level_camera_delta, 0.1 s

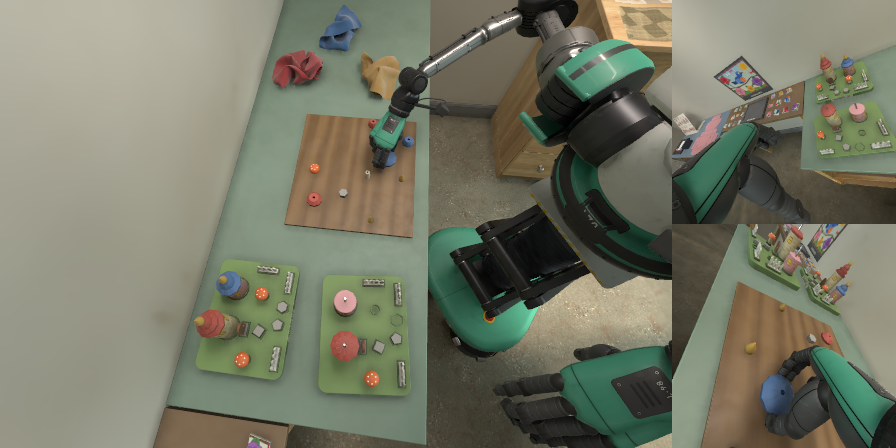R 126 774 540, -1 100 0, -58 -1 -82, 54, tips 15 10 124, 24 79 125, 6 79 125, -10 40 62, -21 39 56. L 248 436 -27, 0 100 0, 92 0 39, 96, tips 15 12 123, 21 -106 124, 4 -106 125, -13 -107 122, -28 -104 102. Base. Camera 797, -3 92 39, 100 3 0

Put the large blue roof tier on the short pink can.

R500492500500500500485t501509499i499496500m500496500r500500497l501501498 L499500500 B500500500
